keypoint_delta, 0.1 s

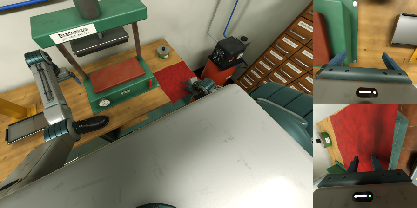R 212 705 506, -33 76 57, 38 66 -66, 39. L -524 594 419, 0 100 0, -89 0 -46, 110. Camera 1596, 0 89 45, 100 0 0

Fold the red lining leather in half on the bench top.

R494498470492478513492492514 L500500501
